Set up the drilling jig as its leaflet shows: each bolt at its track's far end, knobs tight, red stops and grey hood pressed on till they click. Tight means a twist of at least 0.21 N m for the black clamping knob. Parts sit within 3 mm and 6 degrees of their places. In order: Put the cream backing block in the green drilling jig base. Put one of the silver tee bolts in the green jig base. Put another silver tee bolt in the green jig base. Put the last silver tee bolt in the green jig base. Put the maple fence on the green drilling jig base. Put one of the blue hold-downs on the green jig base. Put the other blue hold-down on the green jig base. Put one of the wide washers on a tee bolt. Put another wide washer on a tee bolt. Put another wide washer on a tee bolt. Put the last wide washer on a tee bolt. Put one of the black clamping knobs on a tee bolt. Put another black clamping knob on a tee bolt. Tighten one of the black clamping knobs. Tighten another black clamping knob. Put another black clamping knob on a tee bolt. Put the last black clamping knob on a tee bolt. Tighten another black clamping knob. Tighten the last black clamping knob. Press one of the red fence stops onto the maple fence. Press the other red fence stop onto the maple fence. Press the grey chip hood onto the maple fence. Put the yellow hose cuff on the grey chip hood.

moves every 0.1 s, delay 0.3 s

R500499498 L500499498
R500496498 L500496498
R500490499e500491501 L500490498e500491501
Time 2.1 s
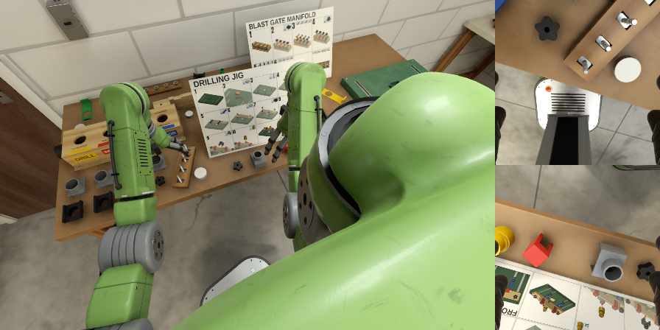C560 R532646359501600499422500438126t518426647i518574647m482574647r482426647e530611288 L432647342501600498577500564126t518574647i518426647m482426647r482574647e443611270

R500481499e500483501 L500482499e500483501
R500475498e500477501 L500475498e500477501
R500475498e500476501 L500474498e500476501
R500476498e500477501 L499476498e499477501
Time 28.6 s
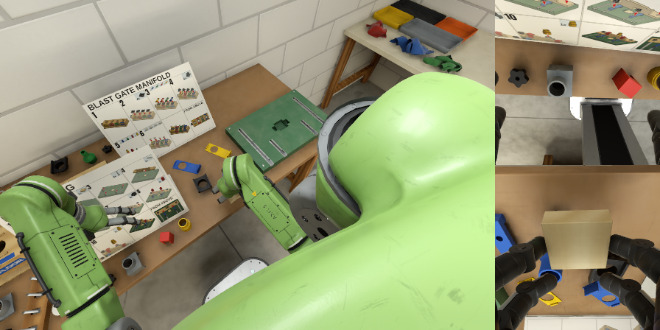C560 R483674330481595523422500438046t518470647i518532647m482527646r482473646e546626260 L401656289501600499577500564126t518574647i518426647m482426647r482574647e444613228

Rt500506499i500491499m500502501r500498501
Rt500505499i500493499m500505501r500495501 B500496500
Rt500504499i500494499m500506501r500495501 B501490500
Rr500496501 B502483500
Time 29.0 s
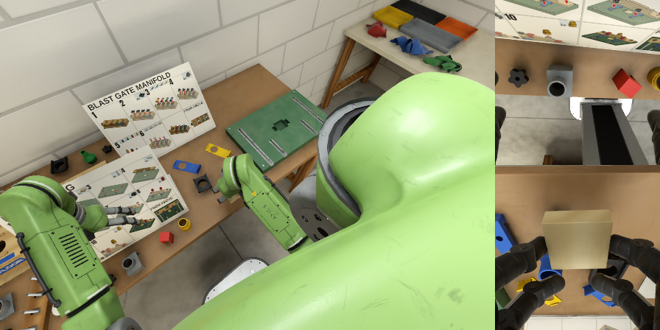C559 R483674330481595523422500438045t518470647i518532647m482520644r482481644e546626260 L401656289501600499577500564126t518574647i518426647m482426647r482574647e444613228

Rt500503499i500495499m500503501r500497501 B502477499
Rm500502501r500497501 B503471499
B503465499
Rt500505499i500492498m500498499r500502499 B504459500
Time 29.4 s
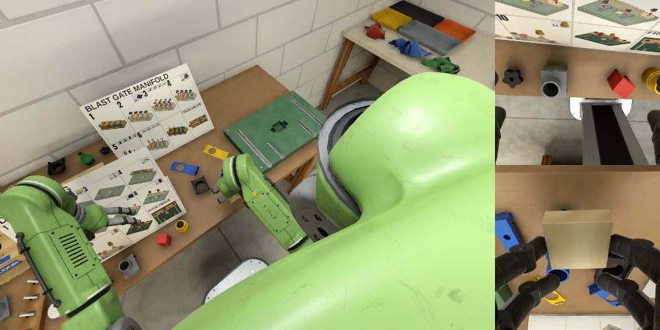C559 R484673330482595524422500438046t518470647i518532647m482526646r482475646e547626262 L402656290501600499577500564126t518574647i518426647m482426647r482574647e445613229

Rt500507499i500490498m500495499r500505499 L501500500 B504454499
Rt500508499i500489498m500495499r500505499 B505450499
Rr500504499 B505446499
Rt500506499i500491499m500499500r500501500 B505441499
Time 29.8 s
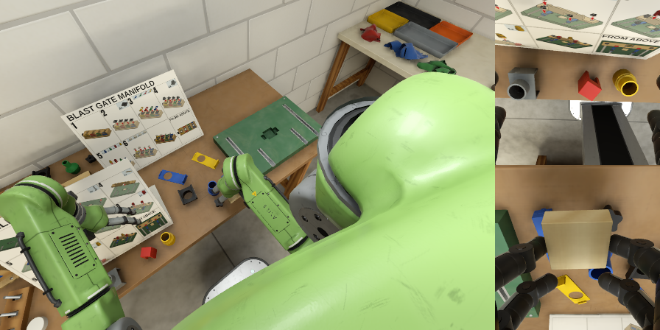C559 R483674330482595523422500438046t518470647i518532647m482526646r482474646e544626259 L401656290501600499577500564126t518574647i518426647m482426647r482574647e443613226

Rt500505499i500493499m500502501r500498501 B505438499
Rt500504499i500494499m500504501r500496501 B506436499
B506434499
Rt500503499i500495499m500503500r500497500 B506433498
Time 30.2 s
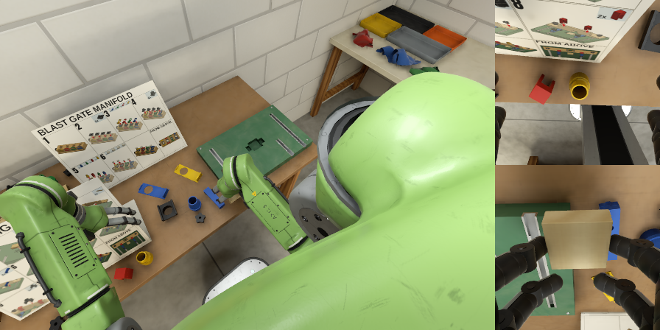C559 R483674330482595523422500438046t518470647i518532647m482522645r482478646e546626261 L401656289501600499577500564126t518574647i518426647m482426647r482574647e445613228

B506432498
Rm500502500r500498500 B507433499
Rt500504499m500501500r500499500 B507434499
Rt500507498i500491498m500497499r500503499 B506436499
